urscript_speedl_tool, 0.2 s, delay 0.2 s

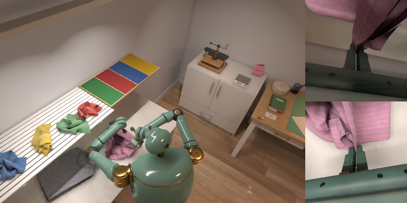R -27 1411 937, -21 97 15, 58 0 81, 4. L -240 1413 1089, -50 79 36, -58 0 -81, 5. Base. Camera 2302, 5 70 71, 100 -8 0

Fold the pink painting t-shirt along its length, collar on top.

speedl(in_tool([0.000, 0.000, 0.000, 0.00, 0.00, 0.00]), a=5) # right
rq_move(245) # right
speedl(in_tool([0.000, 0.000, 0.000, 0.00, 0.00, 0.00]), a=5) # left
rq_move(248) # left
set_base([0.095, -0.133, 0.00])
